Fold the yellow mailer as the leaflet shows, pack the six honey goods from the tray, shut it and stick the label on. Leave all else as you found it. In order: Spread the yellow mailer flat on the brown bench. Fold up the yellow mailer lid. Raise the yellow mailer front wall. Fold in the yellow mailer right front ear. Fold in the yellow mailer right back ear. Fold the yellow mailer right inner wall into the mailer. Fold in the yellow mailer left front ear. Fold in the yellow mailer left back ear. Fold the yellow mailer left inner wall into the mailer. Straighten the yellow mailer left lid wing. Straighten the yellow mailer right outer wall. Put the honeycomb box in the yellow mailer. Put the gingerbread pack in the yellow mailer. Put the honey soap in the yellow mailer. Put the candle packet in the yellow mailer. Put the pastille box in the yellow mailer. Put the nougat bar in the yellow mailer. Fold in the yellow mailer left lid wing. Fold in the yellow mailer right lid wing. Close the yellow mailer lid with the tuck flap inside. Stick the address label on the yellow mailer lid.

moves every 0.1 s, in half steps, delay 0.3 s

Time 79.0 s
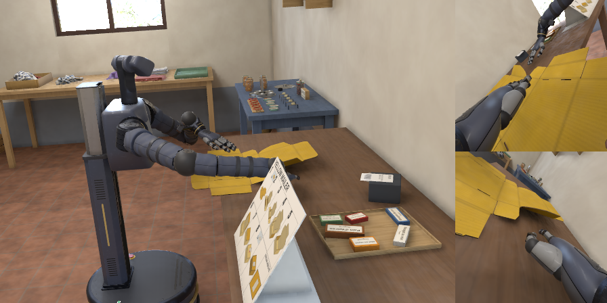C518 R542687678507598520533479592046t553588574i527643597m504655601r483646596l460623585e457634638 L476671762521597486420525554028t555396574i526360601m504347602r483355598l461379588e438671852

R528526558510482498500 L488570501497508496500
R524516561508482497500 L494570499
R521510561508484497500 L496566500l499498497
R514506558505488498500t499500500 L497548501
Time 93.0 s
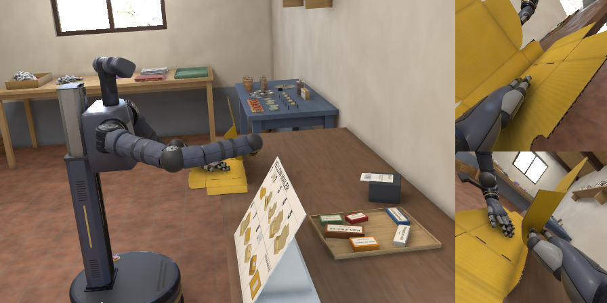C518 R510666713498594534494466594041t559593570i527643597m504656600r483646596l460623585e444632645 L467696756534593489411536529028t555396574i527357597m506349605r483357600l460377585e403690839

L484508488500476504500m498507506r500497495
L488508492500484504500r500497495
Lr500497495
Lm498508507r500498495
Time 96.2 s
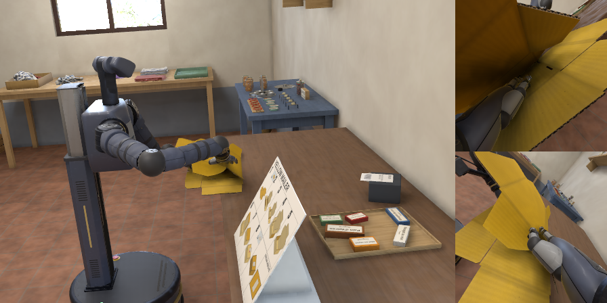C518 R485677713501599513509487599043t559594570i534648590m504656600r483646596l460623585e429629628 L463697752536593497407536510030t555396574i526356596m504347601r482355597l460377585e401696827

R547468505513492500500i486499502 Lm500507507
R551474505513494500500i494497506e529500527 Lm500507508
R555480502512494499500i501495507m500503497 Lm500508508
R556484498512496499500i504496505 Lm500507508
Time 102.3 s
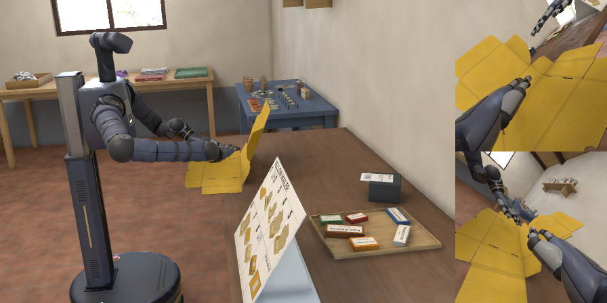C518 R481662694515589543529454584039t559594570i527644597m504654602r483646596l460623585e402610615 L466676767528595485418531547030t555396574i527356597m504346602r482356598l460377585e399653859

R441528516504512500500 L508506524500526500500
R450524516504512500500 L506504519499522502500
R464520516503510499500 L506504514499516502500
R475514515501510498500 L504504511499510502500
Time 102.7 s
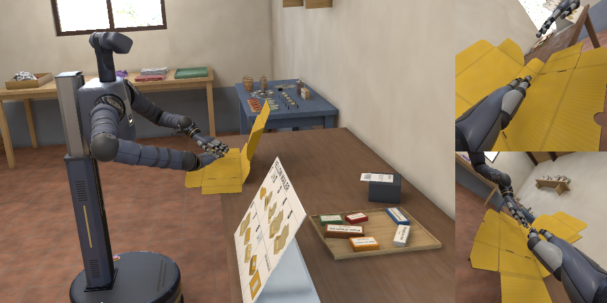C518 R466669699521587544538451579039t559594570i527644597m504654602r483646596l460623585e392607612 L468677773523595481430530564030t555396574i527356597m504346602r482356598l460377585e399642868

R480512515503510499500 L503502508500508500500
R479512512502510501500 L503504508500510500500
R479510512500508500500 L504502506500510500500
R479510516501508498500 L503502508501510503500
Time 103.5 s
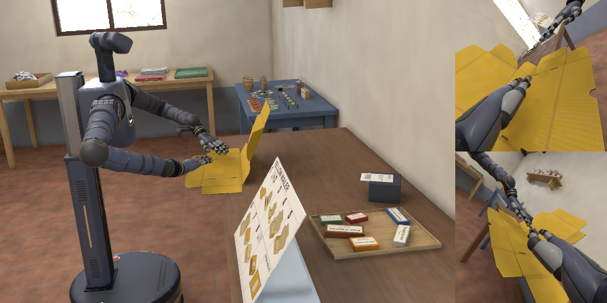C518 R454675706529586542549449571039t559594570i527644597m504654602r483646596l460623585e383616612 L470679777518596477443529577030t555396574i527356597m504346602r482356598l460377585e402632872

R456532590504530497500e467630564 L520512519502530501500
R456534590503530499500e446638587 L523512516502532501500
R455534589501530498500e429628606 L524510514500532500500
R454532586502530496500e416608617 L523512516500532500500
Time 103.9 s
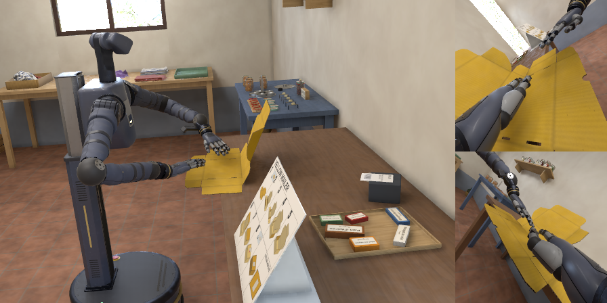C518 R445683722540584536562446557039t559594570i527644597m504654602r483646596l460623585e377640621 L473681782512596474461529587030t555396574i527356597m504346602r482356598l460377585e407628872

R451530583501528498500 L524514514500532500500
R449530578499524502500 L528514511500530500500
R446528574499522502500 L531514510502530501500
R445528573499520502500 L531514509502530501500
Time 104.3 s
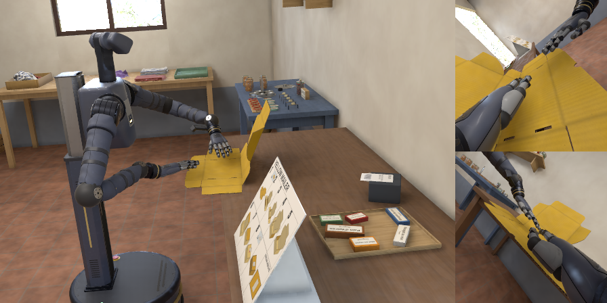C518 R435690740548583528572444541039t559594570i527644597m504654602r483646596l460623585e360664645 L478684785506596472483528594030t555396574i527356597m504346602r482356598l460377585e412632867

R443526572498520504500 L530514508502530501500
R444524569498520504500 L530514506503530499500
R461526552501516503500 L521516503501522498500
R482532532500510504500 L509520500500510500500
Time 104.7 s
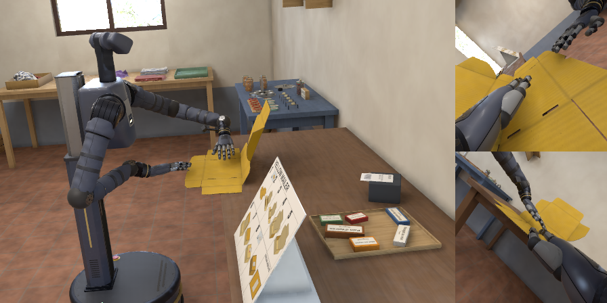C518 R424696756551584518579446529039t559594570i527644597m504654602r483646596l460623585e345670668 L484687787499596472505528596030t555396574i527356597m504346602r482356598l460377585e422634857

R496532518 L503522499502504501500
R500530513498504504500 L503520499
R502522510500504504500 L503520499500502500500
R505514507500504504500 L503520499500504500500
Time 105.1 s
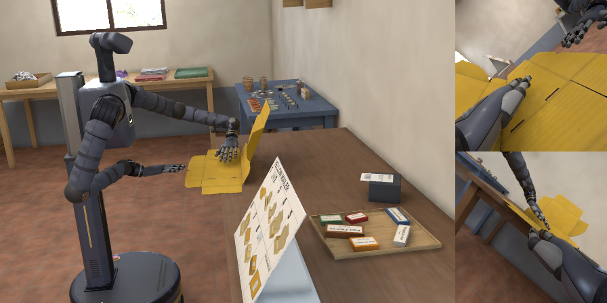C518 R417702766550586513583448520039t559594570i527644597m504654602r483646596l460623585e341671680 L488691788495596472517528594030t555396574i527356597m504346602r482356598l460377585e427636851

R515508505 L503514499
R523506502499500502500 Lm500499499
R534504499
R539502497499500502500 Lm500500499
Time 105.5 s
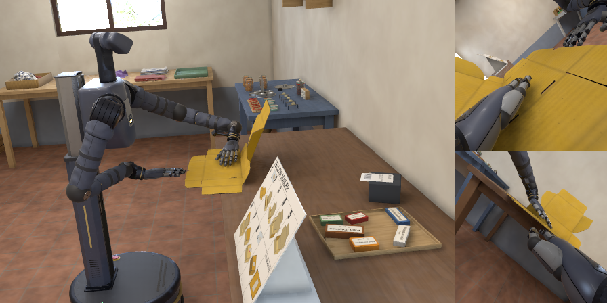C518 R418707768548587511585450518039t559594570i527644597m504654602r483646596l460623585e342672683 L488695788495596473520528594030t555396574i527356597m504346601r482355598l460377585e428637848

R530500499 Lm500501501
R512500499 Lm500501500
Li500501501m500503503
hold
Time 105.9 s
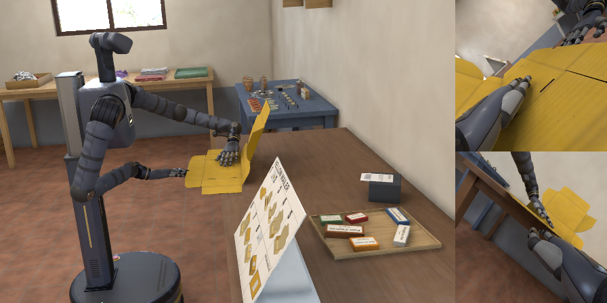C518 R425707767548587510585451519039t559594570i527644597m504654602r483646596l460623585e345674685 L488695788495596472520528594031t555396574i527356596m504345600r482355597l460377585e428637848

R500500500
Lm500503503
R500496500 L500504500
R501486498 L499508502m500503504
R501478498501500498500 L501510503
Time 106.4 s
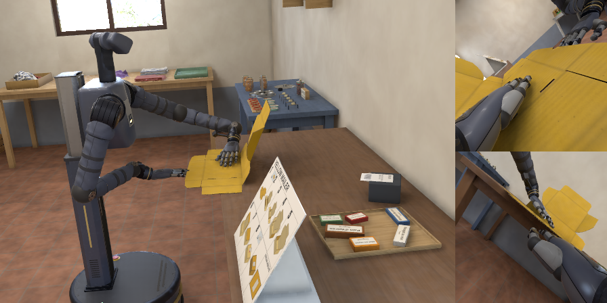C518 R425708767547587510585451519039t559594570i527644597m504654602r483646596l460623585e345674685 L488695788495596472520528594030t555396574i527356597m504346600r482355597l460377585e428637848

R501474498
R503474499501500498500 L500508500r500501501
R504472500m499502498 Li500502502m500505506
R504472500m499503496
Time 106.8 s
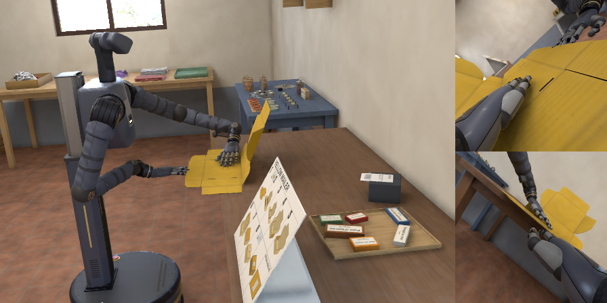C518 R425703767548587511585451519039t559594570i527644597m505652604r483646596l460623585e345674685 L488696788495596471520529594031t555396574i527355595m504345599r482354596l460377585e428638847

R507472499m499505493 Li500503504m500506507r500501502
R507474499m498506492 Li500503504m500507508r500502502
R510474498500500500500m498507490
R512474497499498502500m498507491 Li500505506m500508509r500501501
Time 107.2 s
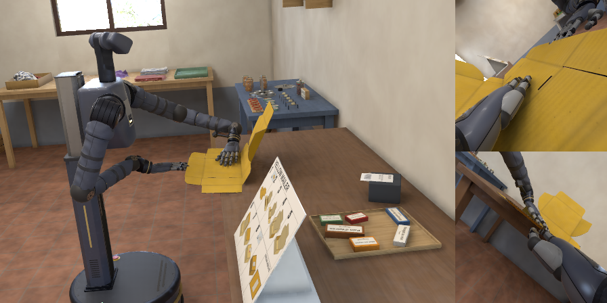C518 R426697767548587511585450519039t559594570i527644597m505652603r483646596l460623585e344673685 L488695788495595470520530593032t555396574i527354594m504344599r482354596l460377585e428638847

R515474496 Lm500509509r500501502
R517476497501498503500m499503497 Li501506507m501509510
R521476497m499502498 Li501507508m501510511r500501501
R525478499500498500500m500503497r499502497 Lm501509510
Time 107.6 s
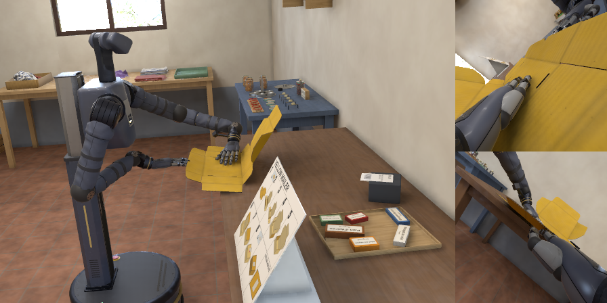C518 R428693767547587511585451520039t559594570i527644597m504654601r483646596l460623585e344674686 L489694788494595469519532593032t555396574i526354593m504344599r482355597l460377585e428638847

R528480498500498500500m500505495r498505493 Lt501501502i501508509m501510511r500500499
R528480498500496500500m501507491r498505493 Li501509510m501511511r500501500
R530482497500496500500m501509488 Lt500501502m502511512r501500500
R529484496m502505493r499505493 Lt501501502i502510511m502511512r500499500
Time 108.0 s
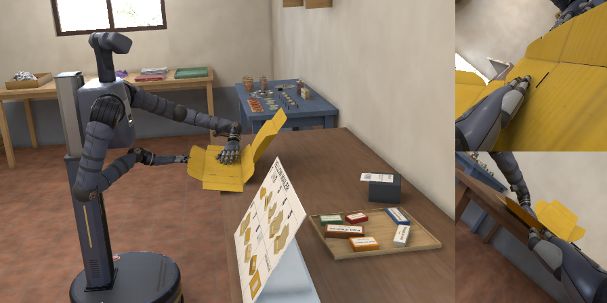C518 R431689766546588512586453521038t559594570i527644597m504651605r482644599l460623585e347675687 L489694787494595468519532593031t555395573i526354593m503345599r482355598l460377585e428638847

R521490499500498500500m502506493 Lm503511511
Rr499505493 Lt501501501i503510511m503511511
R506496501500500500500m500506493 Lt500500501i503510510m503511511r500499499
Rm499505493 Lt501500499i503510510m503511511r500499498
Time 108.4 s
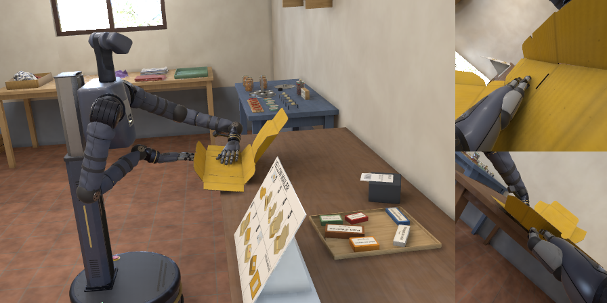C518 R435687766545588513585453523038t559594570i527644597m505651606r482646597l460623585e350676688 L489694787494595468518532593031t555396575i525355595m503346601r482354597l460377585e428638847

Rm498505493r498504493
Rm497505493 Lt499499499i503510510m503511511
R510496498m496506491 Lt501500500m504511511r500499498
R520496496500498500500m496508489 Lt499500500i504510510r500499498
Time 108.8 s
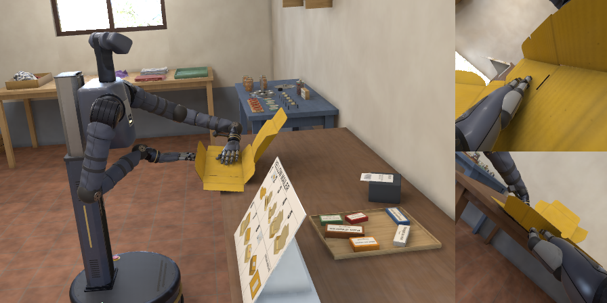C518 R435687766544589513586454523038t559594570i527644597m505651604r482647596l460623585e350676688 L489694787494595468518532593030t556396575i526356596m503346601r482355598l460377585e428638847

R529496492499496502500m496510487r499505493e540512486 Lt501500500r500498497
R533496492499494502500m496508490r500505493e551514482 Lt498499500i504510510r500498498
R535496492498496504500m496506493r501505493e552512485 Lt495498500r500498497
R532496493498496508500m497501500r501499502e552508490 Lt496499500r500500499
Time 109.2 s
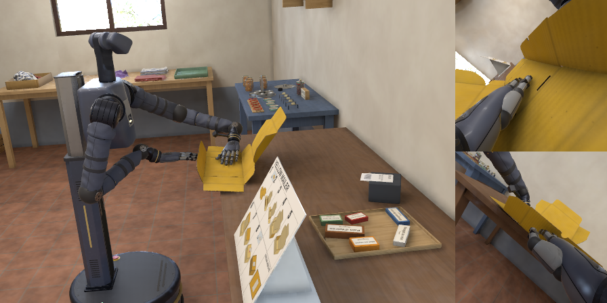C518 R437687765543589513586455525038t559594570i527644597m505651603r481648594l460623585e354677687 L489694787494595468518532593030t557397574i526357597m504347602r483357600l460377585e428638847

R530496492497496510500m499495507r501496505e554508490 Lt499500500i501506505m503507507r500500499
R529500494497496510500m500495507r500496506e554508493 Lt503501500i501505505m503507506r500501500
R529504494497496512500m501492510e554506493 Li501504504m503506506r499497497
R529508494496494513500m503491510r500501499e554504493 Lm503506505
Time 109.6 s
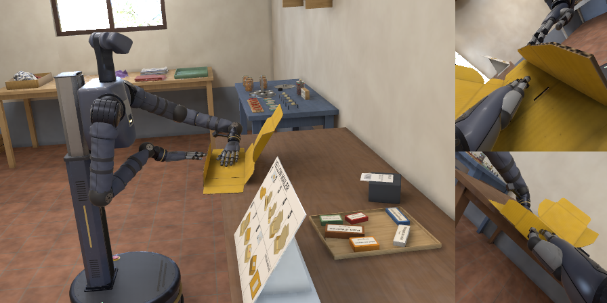C518 R443686764539591514586458529040t559594570i527644597m503656599r482649593l460623585e365679684 L489695788495595469518531593025t552395574i528361601m504349605r483358601l460377585e428638847

R527508495497496512500m503491509r500500499e547502494 Li500504504m503505505r499497496
Rm503498502r500499500 Lt501500500i500504503m504505504r500496494
R505508498497500505500m501503496r500498502 Li500504503m504505505r500498497
R503508499m499505493 Li500503502r500497496
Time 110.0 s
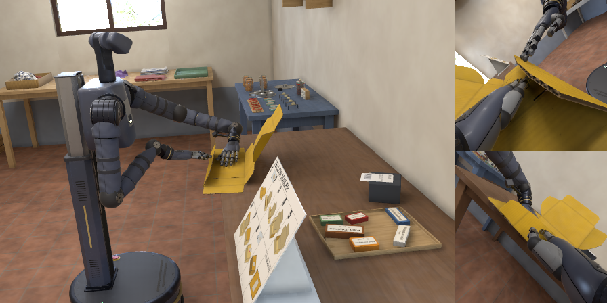C518 R448686763534593513587464533038t559594570i527644597m506650606r482647595l460623585e375680682 L489695788495595469518531593027t556396574i528360601m504349604r482357600l460377585e428638847

Rm497505493 Li500501501
R501502503499500502500m494505492 Lt499500500m504505505r500498498
R496498509501502498500m492504494e502500505 Li500501501r500499497
R489496514503504495500m497500500e498500504 Li500501502m503505505
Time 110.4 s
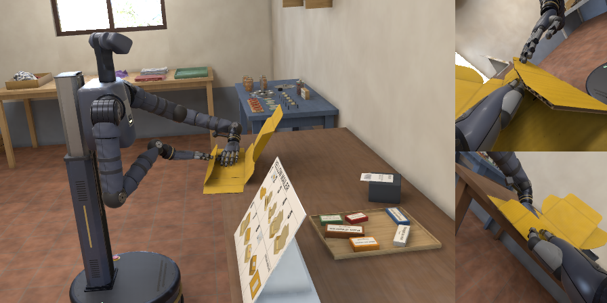C518 R449686763533594513588465533039t559594570i527644597m506654601r482645597l460623585e376680682 L489695788494595470518531593028t557396574i527359599m504348603r482356599l460377585e428638847

R483500512503504495500m502498504e491500500 Li500501501
R478504505503500495500m507495508 Li500501502
R475506501502498496500m510495507 Li500501501
R476508499502498496500m509493508 Lr500499497
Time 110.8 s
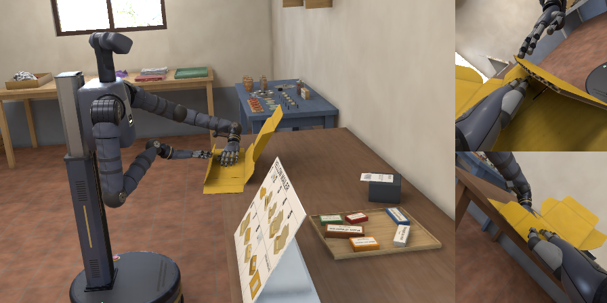C518 R447685765537592514587460531041t559594570i527644597m501657597r482645597l460623585e375680683 L489695788495595470519530593029t556396574i527358598m504347602r482356599l460377585e428638847

R476508499501498498500m505493508 Li500501501r500498497
R476510499501496498500m497499501 Lr500498496
R479512498501496498500m494503497 Li500500501m504505506r500498496
R479514498501496498500m494506493r500499501 Lr500499496
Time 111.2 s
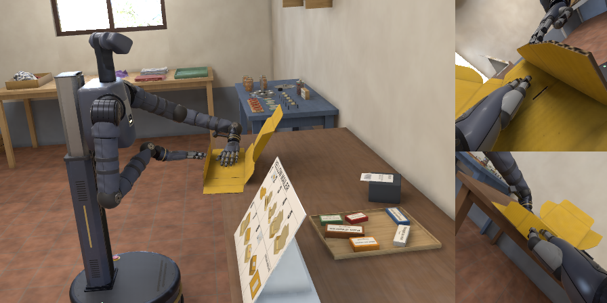C518 R441686765540590515585457531038t559594570i527644597m512650606r483645597l460623585e371679679 L489695788495595470519530593029t556396574i527358598m504347602r482356599l460377585e428638847

R480516499501496498500m497506493 Li499500500m504505506r500498495
R485516499m498505493 Li500500499m503505506r500498496
Rm499503496 Lm503505506r500499500
R498502499r500501499 Lr500502504
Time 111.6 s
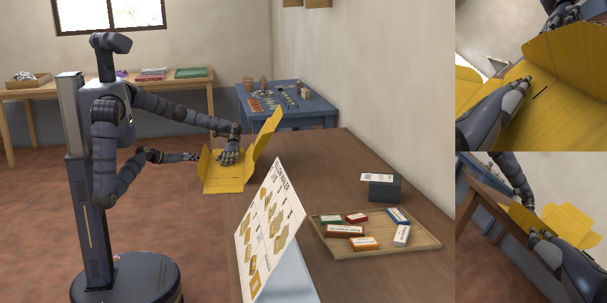C518 R436689765541589517583455533039t559594570i527644597m505653603r483644598l460623585e368678675 L489696788495595470519530593030t556396574i527356597m505346602r482355596l460377585e428638847

Rm500503496 Li500501501m502507507r500502503
Li500502502m502508508
R492504489502500496500 L498508499r500501501
R474514467504500491500 L498512499i500502502m502506506
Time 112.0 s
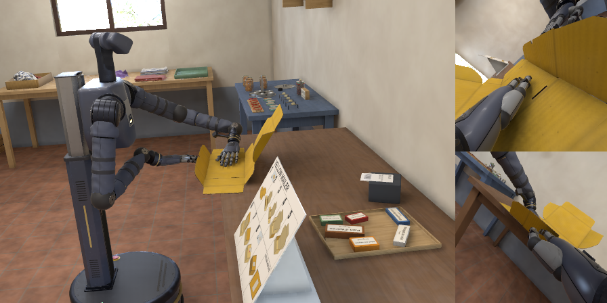C518 R435690765541589517583455534039t559594570i527644597m504654602r482645597l460623585e367678675 L489696788495595471519530594031t556396574i527356596m505345601r482355597l460377585e428638847

R462520446506498487500 L497514501i500501502m502506507
R471516431505492489500 L497514501i500501502m502507507
R491512422503488493500 Li500502503m502508508
R504510418503488495500
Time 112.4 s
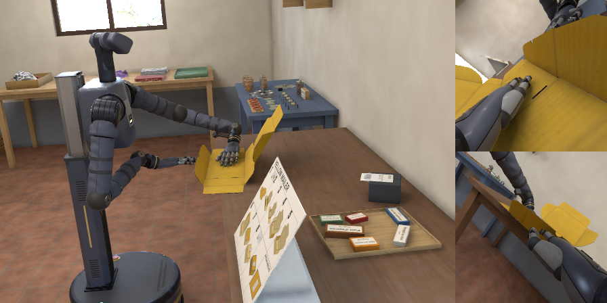C518 R431692759546586520580450533040t559594570i527644597m504654601r482645597l460623585e362674665 L489696788495595470519530593031t556396574i527356596m505345600r482355597l460377585e428638847

R509508418503488495500e510436402 Lm501508509
R510506416503486495500e510428407 Lr500501502
R507506412502486496500
R504506409500486500500 Lm501509510r500502502
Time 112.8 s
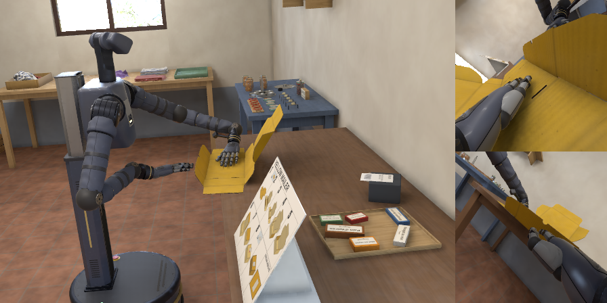C518 R430694742549583526574445538040t559594570i527644597m504654601r482645597l460623585e363662643 L489696788495595470519531593031t556396574i527356596m505345600r482354596l460377585e428638847

R502504405496484503500 Lr501503503
R502504401496484503500 Lm501510510
R504502409498484504500 Lm501509510r501502502
R509504431497484505500 Lm501509510
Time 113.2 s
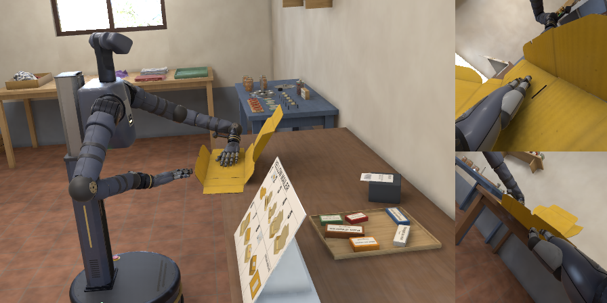C518 R431695722546583532568444547040t559594570i527644597m504654601r482645597l460623585e367642623 L489696788495595470519531593031t556396574i526356596m505345601r482355597l460377585e428638847

R518506468494486508500 Lm501510510
R527510513491490509500e525512503 Lm501508508
R534512545490492511500e537542516 Li501502502e504492502
R524508543494492508500m500501498 Lm501510510
